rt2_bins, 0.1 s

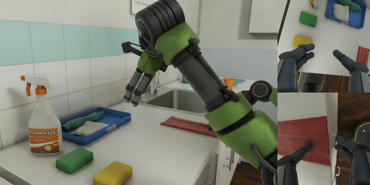R 461 -285 5, 31 0 -95, -95 -1 -31, 54, tips 0 -36 145, 12 35 147, -12 35 147. L 602 132 232, 46 -12 -88, 14 -97 21, 44, tips 0 31 145, 12 -30 147, -12 -30 147. Base. Camera 282 627 381, 52 -82 -24, -84 -54 1

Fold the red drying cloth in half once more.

0 127 128 128 128 126 128 165 128 128 129 128 127 129 128 127 129 128 128 128 128 128 128 165 128 128 128 128 128 128 128 128 128 128 128 128
